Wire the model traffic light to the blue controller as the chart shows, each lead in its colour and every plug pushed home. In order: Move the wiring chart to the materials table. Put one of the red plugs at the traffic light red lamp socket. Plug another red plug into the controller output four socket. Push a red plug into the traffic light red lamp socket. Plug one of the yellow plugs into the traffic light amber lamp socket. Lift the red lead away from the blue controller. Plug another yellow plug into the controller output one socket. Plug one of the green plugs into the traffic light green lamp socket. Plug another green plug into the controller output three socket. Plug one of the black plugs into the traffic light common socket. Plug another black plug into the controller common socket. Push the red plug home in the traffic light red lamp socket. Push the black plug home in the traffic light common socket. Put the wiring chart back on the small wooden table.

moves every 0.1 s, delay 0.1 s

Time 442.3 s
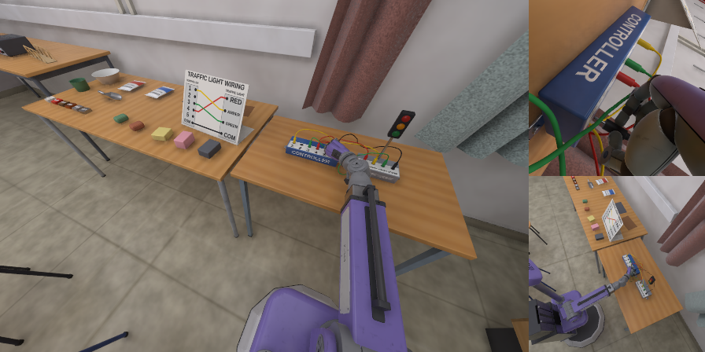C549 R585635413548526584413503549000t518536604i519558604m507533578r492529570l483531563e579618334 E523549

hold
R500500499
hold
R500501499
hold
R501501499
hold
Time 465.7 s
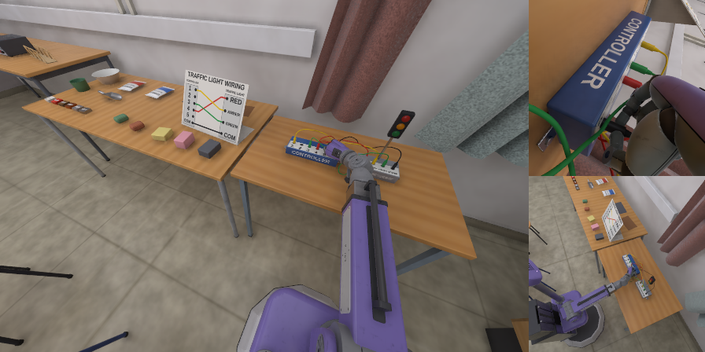C549 R585638413545539580412502548000t517537604i519558604m507533570r492528564l483531556e581616337 E523549

R501498500
R501497500
R501496499
R500495499
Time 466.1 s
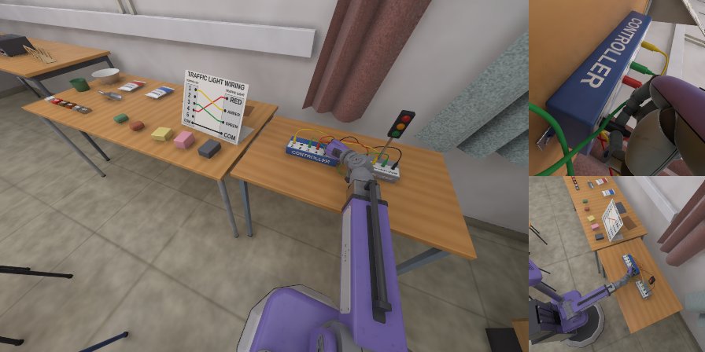C549 R585638413545539580412503548000t518536604i519558604m507533570r492528564l483531556e581616337 E523549

hold
R500496499
hold
hold
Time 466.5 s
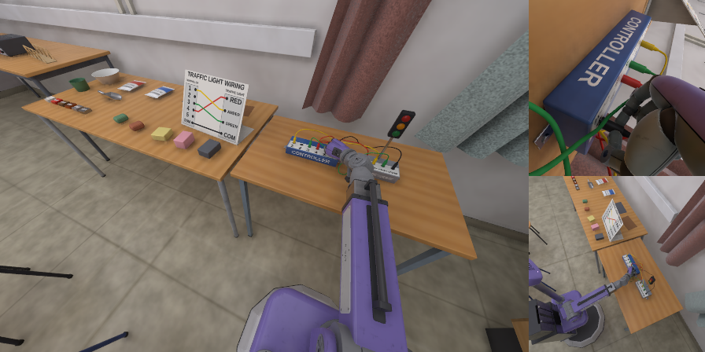C549 R585637413545538580412503548000t519536604i519558604m507533570r492528564l483531556e581615336 E523549

hold
R501498498
R501499498
R501500499
R500501499
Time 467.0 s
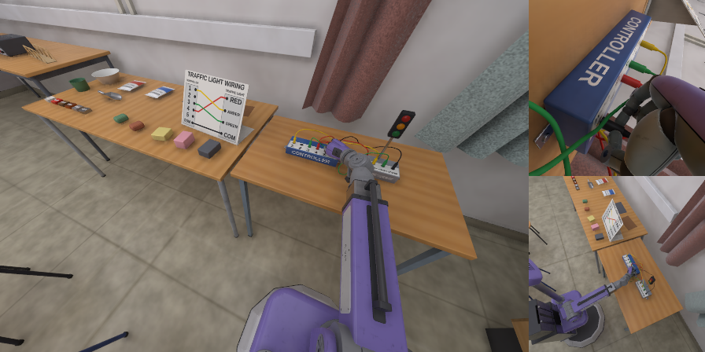C549 R586637413546538581412503548000t518536604i519558604m507533570r492528564l483531556e581615336 E523549

R500502499
R500503499
hold
R501504500
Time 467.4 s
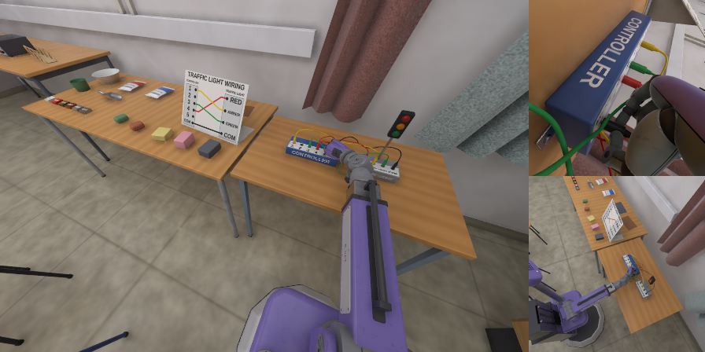C549 R585638413546538580413502548000t517537604i519558604m507533570r492528564l483531556e581616337 E523549

R501504500
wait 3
R501503500
R501504499
hold
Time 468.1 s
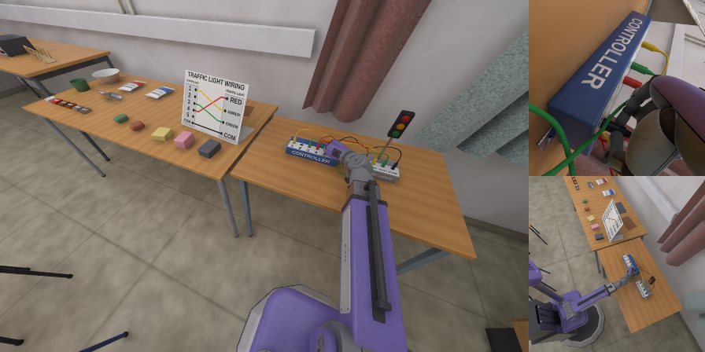C549 R585638413545538580413502548000t517537604i519558604m507533570r492528564l483531556e581616337 E523549

R501505500
R501505500
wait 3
R501504500
R501502500
R501501500
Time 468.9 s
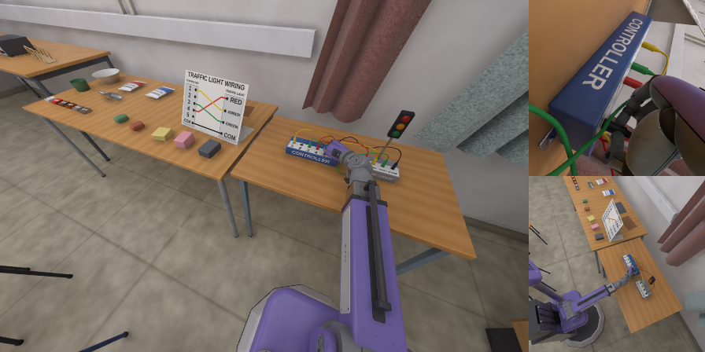C549 R590638411547539579414502550000t516537604i519558604m507533570r492528564l483531556e584616334 E523549

R501500500
hold
hold
R501499500500500500500
hold
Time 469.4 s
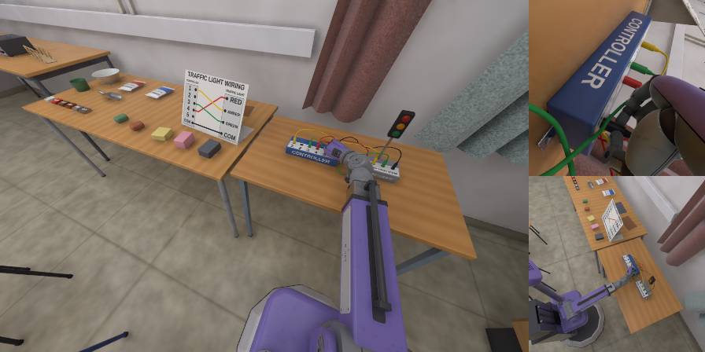C549 R585638413545539580413502548000t517537604i519558604m507533570r492528564l483531556e581616337 E523549

hold
R500500499
Rm500500499l500500501
Rt501511493i502489493m500500502r500501501l500500502
Rt500502497i500499498m500500506r500500503l500501508
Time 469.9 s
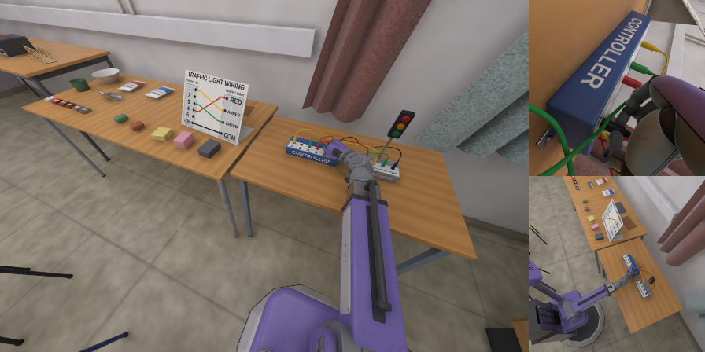C549 R585638413545539580413502548000t518537604i519558604m507533570r492528564l483531556e581616337 E523549

Rt500494500i499507501m499503511r499501508l500501512
Rt499492501i498508501m499504515r499501506l499502512
Rt499492502i498508502m499503511r499501504
Rt500496500m500501505r500501503l500501505
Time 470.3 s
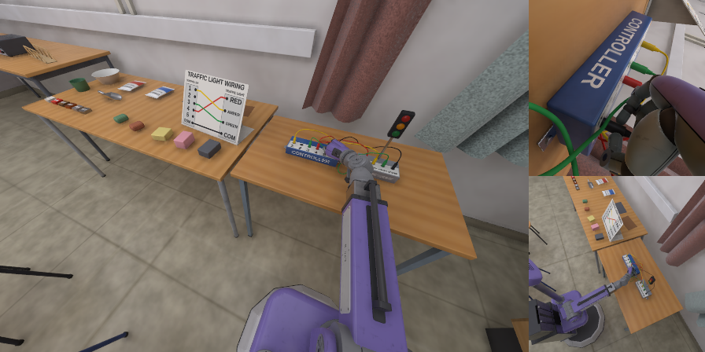C549 R585638413545539580412502548001t517532604i519563604m506535580r492530572l482531566e581616337 E523549

Ri499501500m500501502r500501503l501501502
Rt501501499r500501503
Rr500501503l501501501
R501500499l501500501
R500498497
R499496495
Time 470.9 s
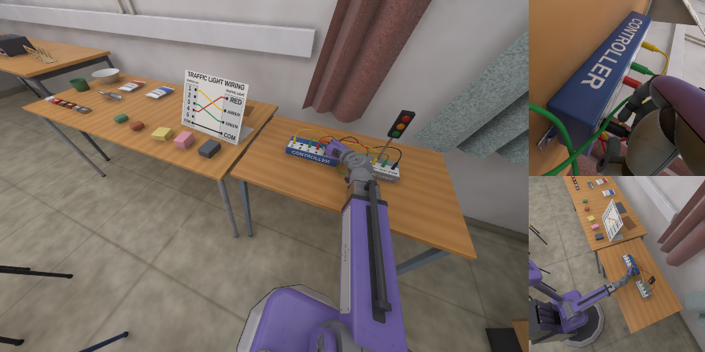C549 R585638413545539580412502548008t518529604i518567605m506537587r492531578l482532570e581616337 E523549

R497493492
R495491489
R494488487
R494485486
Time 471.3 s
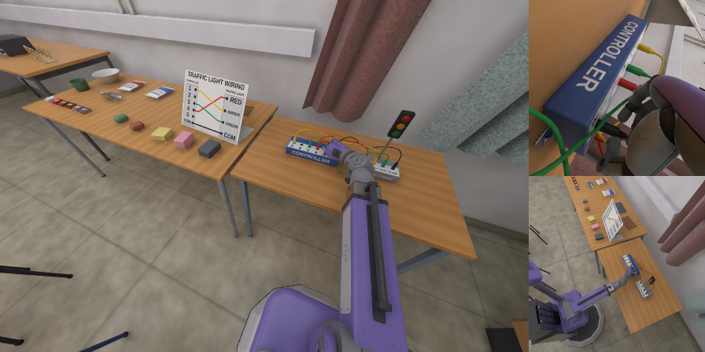C549 R584636411545539580412502548007t518529604i518567605m506537587r492532578l482532571e580614334 E523549

R495483488
R496483490
R498488494
R499494497
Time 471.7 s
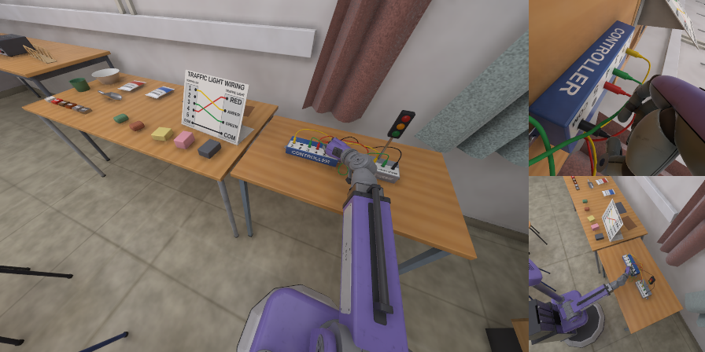C549 R582631406545539580413502548007t518529604i518567605m506537587r492532578l482532571e578610330 E523549

hold
hold
hold
R502493499500501500500
R504487498500502500500
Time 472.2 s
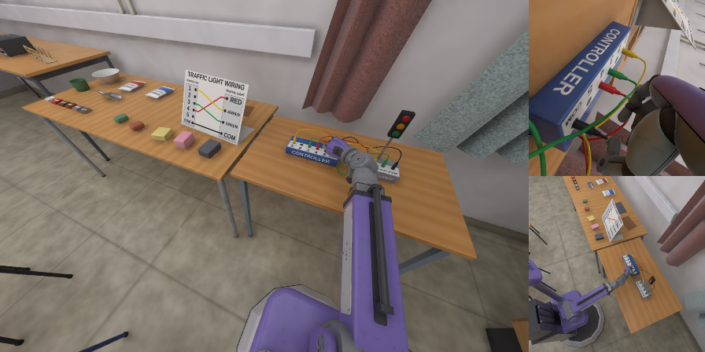C549 R582629406545539580413502548007t518529604i518567605m506537587r492532578l482532571e577609329 E523549

R507479497499504501500
R511476496499506502500
R518480494499508502500
R525486492499509502500
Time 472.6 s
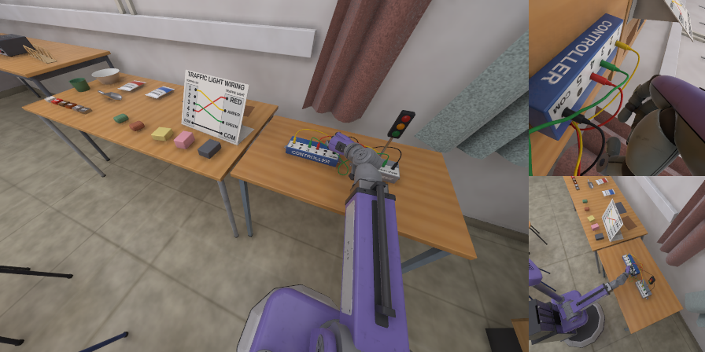C549 R584623405549540578415502552007t518529604i518567605m506537587r492532578l482532571e578603329 E523549

R529491491498510502500
R530492491498511503500
R530496489498512503500
R530500488498512503500
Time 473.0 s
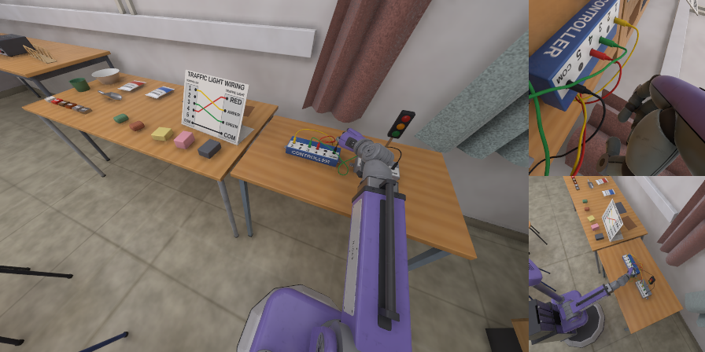C549 R595619402557544570422501563007t518529604i518567605m506537587r492532578l482532571e581599327 E523549

R529503487498512503500
R527503487498512503500
R523502489498510502500
R517501491498508501500
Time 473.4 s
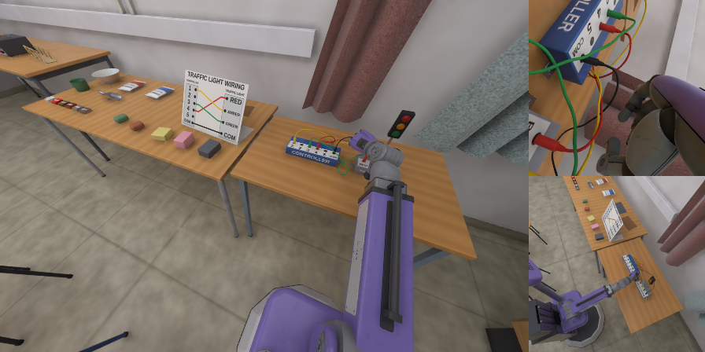C549 R606620397565548559433499574007t518529604i518567605m506537587r492532578l482532571e585598325 E523549

R510500495
hold
hold
hold
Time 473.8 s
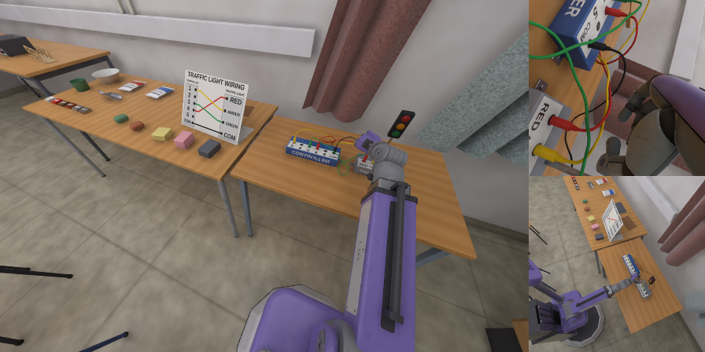C549 R611620395568550554438500579007t518529604i518567605m506537587r492532578l482532571e587598324 E523549

R504500501501499499500t500501500i500499500
R508501502502497499500t500502499i501497499m500499499r500500499l501500499
R512504505502494498500t500501500i500499500m500499500l501500500
R513507507503492497500t500502499i500497499m500500499l500500499
R511512507503492497500t500500501i500501500m500500501l500500501
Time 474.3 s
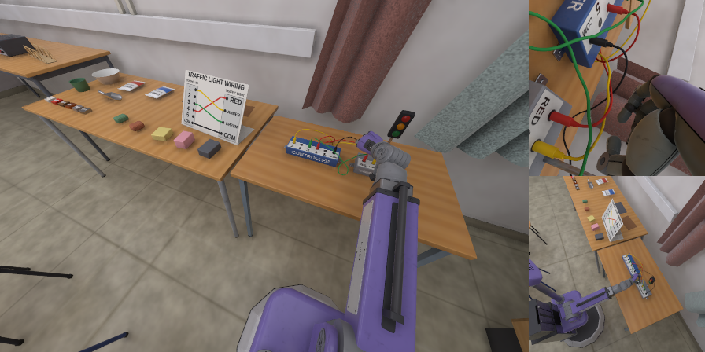C549 R613621396567548557435500576005t518530604i518565605m506536586r492532578l482532570e590599325 E523549

R507515504502494498500
R503517501502496498500
R501518499502498498500t500499500
R499519498
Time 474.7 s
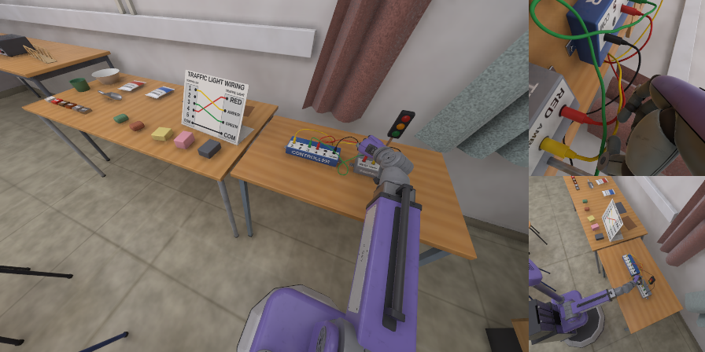C549 R616626399563544564429500570005t518531604i518566605m506536587r492532578l482532571e595605326 E523549

R498518497
R499517498
R500515499
R503512502500501500500
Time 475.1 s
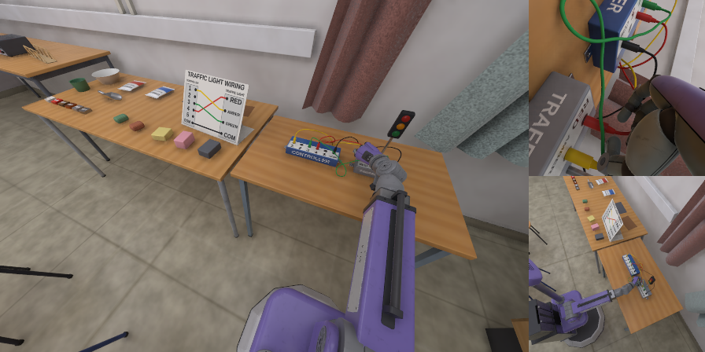C549 R616634398563542565428500570006t518530604i518566605m506536587r492532578l482532571e594611324 E523549

R504509503500502500500
R504504503
R503502502
R502500501
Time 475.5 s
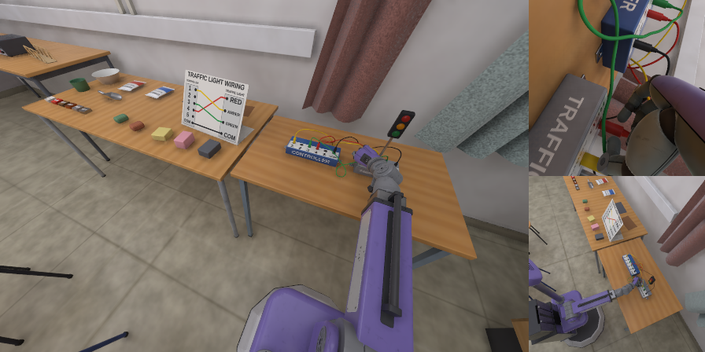C549 R617638399565542564430500571006t518530604i518566605m506536587r492532578l482532571e594615326 E523549

hold
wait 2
Rt500504500i500497500
R501499500t500505500i500496500
Ri500496500
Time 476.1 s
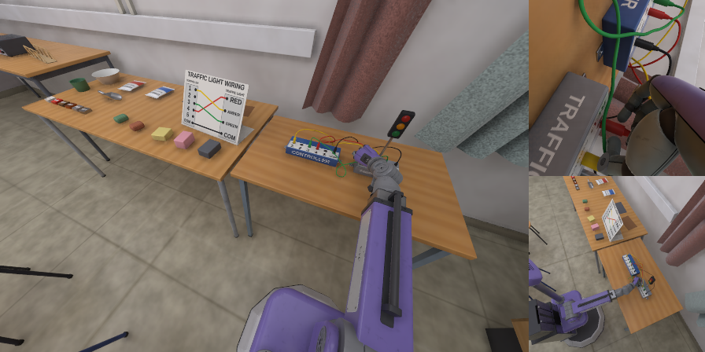C549 R617638400565542564430500571005t517530604i518565605m506536587r492532578l482532571e595615326 E523549

Ri500495499
R500500500t500502500i500495499
Ri500498500
Rt500503500i500501500
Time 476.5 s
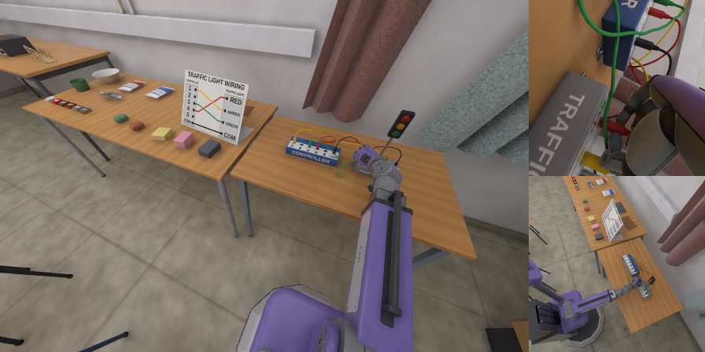C549 R617638400565542564430500571000t517534604i519560604m506536587r492532578l482532571e595615326 E523549

Rt501504497i501495497m500500498r500499499l501500499
Rt502509494i503489493m500498496r500499496l501499497
Rt502513491i503485490m500498496l502499496
Ri502486491m500498496r500499496l502499496
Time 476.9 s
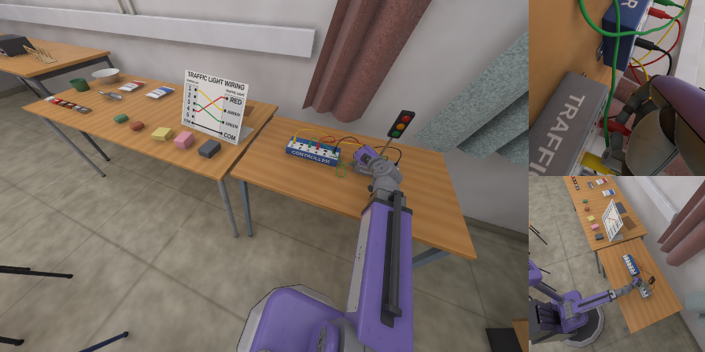C549 R617638400565542564430500571000t517536603i521559603m506535584r492531576l482531569e595615326 E523549

Rt502513493m500498496r500499496l502500496
Rm500498496r500499496l502499496
Rt502513493m500499496r500499496l501499496
Rt502513492i502486491m501499496r500499496l501499496
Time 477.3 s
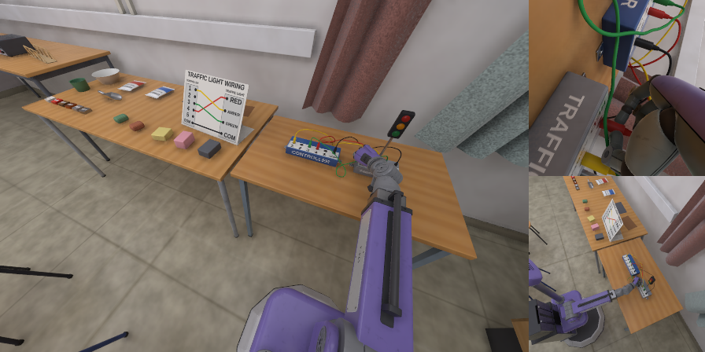C549 R617638400565542564430500571000t518537603i521558603m506532580r492530572l483530564e595615326 E523549

Rm501499496r500499496
Ri502486491m500499496r500499496l501500498
Rt502514492m500499496r500499496l500501498
R500501500
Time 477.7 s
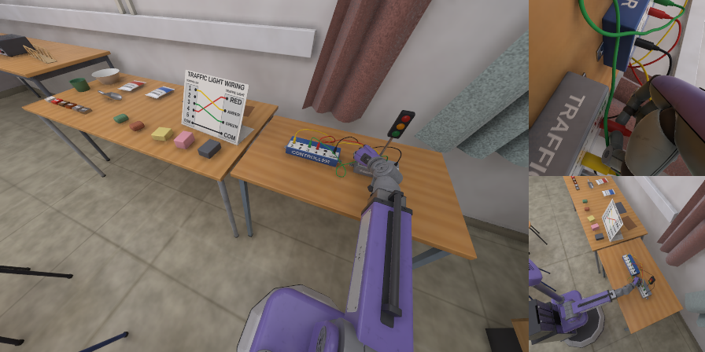C549 R617638400565542564430500571000t517537603i519558603m507531575r492529568l484529560e595615326 E523549

Rm500500497r499500496l500501499
R500502500
Rm500501498l500501499
R500503500
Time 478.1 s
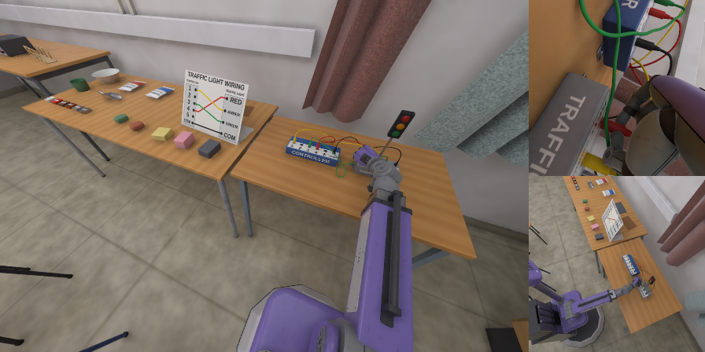C549 R617638400565542564430500571000t516537603i519558603m507531572r492529565l483530558e595615327 E523549

hold
R501504500
R501504500
R501504500
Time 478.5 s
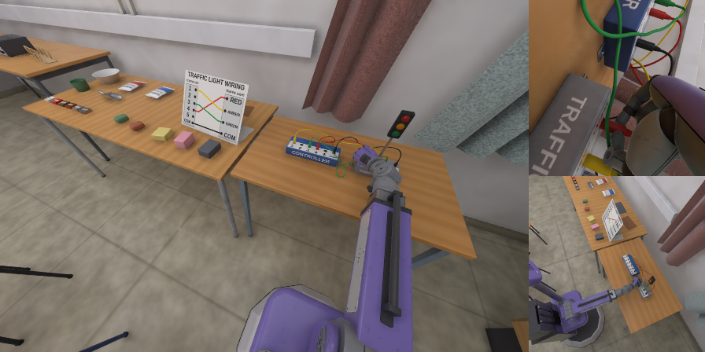C549 R617639400565542564430500571000t516537603i519558603m507532571r492529565l483531557e595615327 E523549

R500504500
R500505500
hold
hold
R501504500
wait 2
R501503500
R501501500
R501500500
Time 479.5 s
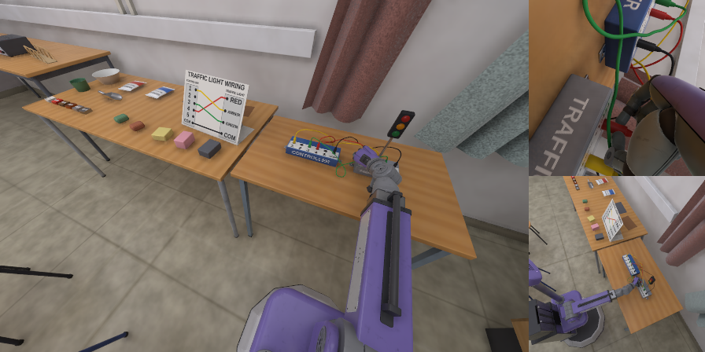C549 R622638397566542562431500573000t515537603i519558603m507532571r492529565l483531557e598615324 E523549

R501499500
hold
hold
R500500500
hold
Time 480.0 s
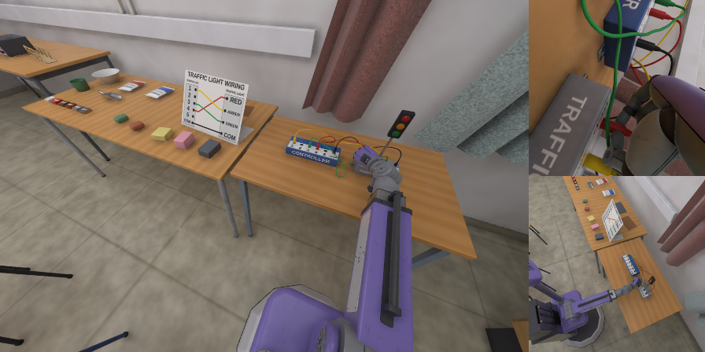C549 R617638400565542564430500571000t516537604i519558603m507532571r492529565l483531557e595615326 E523549

hold
Rt503512493i503488492l501500501
R500499499t502505497i501495497m500500505r500500503l500500502
R498497497t501497500i500504501m500502509r500502510l500499509
R496495496t500493502i499507502m499504514r500501508l500501512
R495490496500499500500t500492501i499507501m499504511r500501506
R496485496t501494501r500501503l500502506
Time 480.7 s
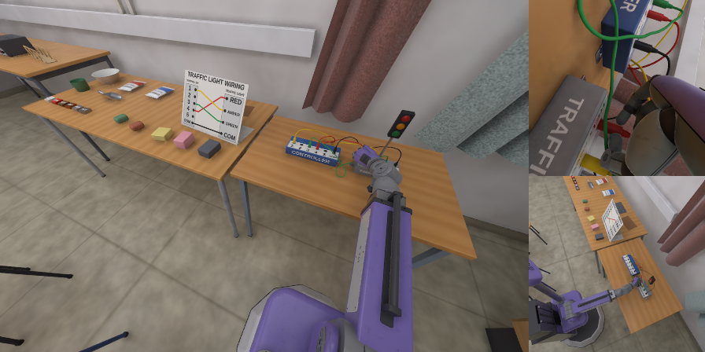C549 R616637399564542564430500571001t517533605i518563605m507534582r492530573l482531566e594614326 E523549

R498480497500499501500t501498499i500501500m500501503r500501503l500501502
R500477498499499502500t501501499l500501502
R500475498498498502500t500501499i500499500r499501502l500501502
R498474496497498503500
